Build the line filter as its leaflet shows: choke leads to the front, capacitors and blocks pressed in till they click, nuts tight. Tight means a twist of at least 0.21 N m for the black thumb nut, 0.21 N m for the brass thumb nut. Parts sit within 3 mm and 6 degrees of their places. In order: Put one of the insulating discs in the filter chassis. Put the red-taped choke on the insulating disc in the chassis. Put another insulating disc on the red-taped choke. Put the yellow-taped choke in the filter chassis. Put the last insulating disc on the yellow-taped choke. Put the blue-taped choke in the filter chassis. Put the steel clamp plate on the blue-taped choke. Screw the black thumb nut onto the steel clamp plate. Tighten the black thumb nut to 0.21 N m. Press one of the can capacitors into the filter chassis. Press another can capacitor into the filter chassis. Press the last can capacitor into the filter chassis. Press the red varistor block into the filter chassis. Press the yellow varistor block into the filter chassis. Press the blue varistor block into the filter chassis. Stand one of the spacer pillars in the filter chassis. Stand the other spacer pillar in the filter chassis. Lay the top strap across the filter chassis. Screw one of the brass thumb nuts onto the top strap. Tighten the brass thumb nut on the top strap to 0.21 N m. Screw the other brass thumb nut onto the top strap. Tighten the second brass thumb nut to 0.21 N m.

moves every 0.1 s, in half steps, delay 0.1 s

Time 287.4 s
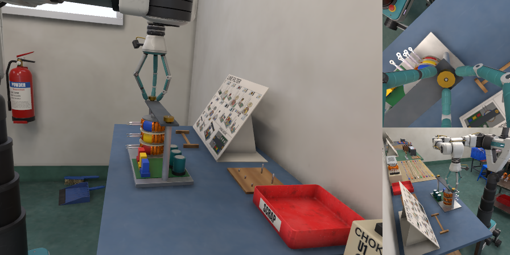C516 R470544499500600500580500560033t500477700i520511699m480512699e484477412

R496496501500364500500
R496498501500402500500
hold
hold
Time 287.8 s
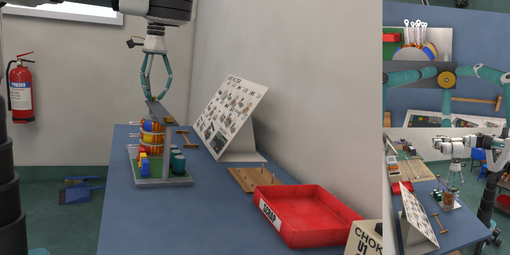C516 R470544499500600500517500599033t500477700i520511699m480512699e484477412

hold
hold
hold
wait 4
R497498502499544498500t500506500i496498500m504497500
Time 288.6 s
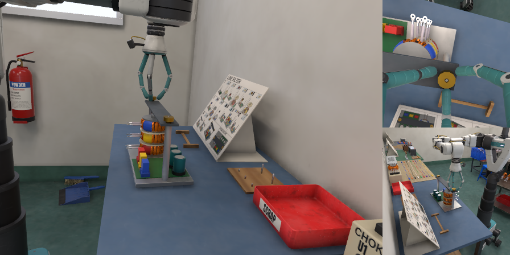C516 R470544499500600500508500600033t500477700i520511699m480512699e484477412

R498498504499588498500t500511500i491495500m509494500e501496497
R499498503500622500500t500511500i491495500m510494500
R498498501500634500500t500503499i497498499m503498499
R498498501500638500500t500510495i489495495m511493494
